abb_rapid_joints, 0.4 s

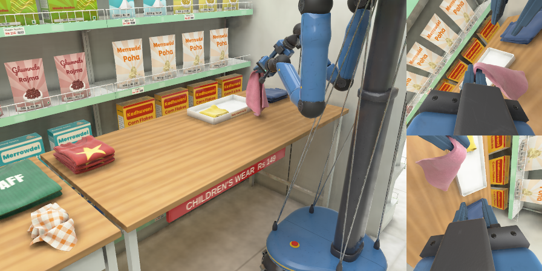R joints -16 -2 144 -7 -102 -78, 464 -135 1093, 64 6 -77, 77 -2 64, 36. L joints -35 -15 131 -14 -45 -40, 473 -14 1077, 86 -40 -31, -48 -44 -76, 7. Torso joints 737. Base. Camera -518 1423 1454, 64 -66 -40, -72 -69 -1
T_ROB_R: MoveAbsJ [-15.8,-1.8,143.7,-7.0,-102.4,-78.1], vmax, fine, tool0;
T_ROB_R: g_MoveTo 36.0;
T_ROB_L: MoveAbsJ [-35.3,-14.8,130.8,-14.2,-45.4,-39.5], vmax, fine, tool0;
T_ROB_L: g_MoveTo 7.3;
Set_torso [737.3];
Set_base [0.0,0.0,0.0];

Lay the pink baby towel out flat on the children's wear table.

T_ROB_R: MoveAbsJ [-8.4,-7.3,144.0,2.1,-94.7,-82.3], vmax, fine, tool0;
T_ROB_L: MoveAbsJ [-33.7,-12.0,134.9,-11.7,-57.9,-47.8], vmax, fine, tool0;
T_ROB_L: g_MoveTo 7.2;
Set_base [0.0,-0.2,0.0];
